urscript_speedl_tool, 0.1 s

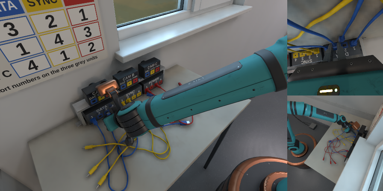R -145 479 413, -50 63 59, -76 -1 -65, 14. Camera 506, -2 66 75, 100 3 0

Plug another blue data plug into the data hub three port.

speedl(in_tool([-0.036, 0.005, 0.042, 0.00, 0.00, 0.00]), a=5)
rq_move(255)
